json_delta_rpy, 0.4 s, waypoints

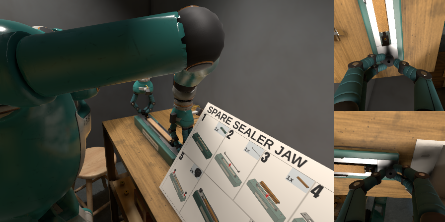R 436 -61 78, 0 0 -100, 30 -95 0, 13, tips 0 -15 145, 12 16 146, -12 15 146. L 377 250 79, -1 0 -100, -100 2 1, 13, tips 0 17 143, 12 -16 145, -12 -12 144. Base. Camera 185 -606 486, 31 85 -42, 95 -32 5

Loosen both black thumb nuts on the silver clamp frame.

{"right": {"position": {"x": -0.8, "y": -2.0, "z": 0.1}, "rotation": {"roll": 0.1, "pitch": 0.0, "yaw": 53.3}, "grip": 0.00, "thumb": {"thumb_x": 0.0, "thumb_y": 32.4, "thumb_z": -20.0}, "index": {"index_x": 0.0, "index_y": -28.6, "index_z": -14.5}, "middle": {"middle_x": 0.0, "middle_y": -25.5, "middle_z": -12.5}}, "left": {"position": {"x": 2.5, "y": -3.2, "z": 1.0}, "rotation": {"roll": -0.2, "pitch": -0.4, "yaw": 56.0}, "grip": 0.00, "thumb": {"thumb_x": 0.0, "thumb_y": -32.2, "thumb_z": -18.7}, "index": {"index_x": 0.0, "index_y": 25.4, "index_z": -11.9}, "middle": {"middle_x": 0.0, "middle_y": 19.5, "middle_z": -9.0}}, "base": {"forward": 0.1, "left": -0.1, "turn_left": 0.0}}
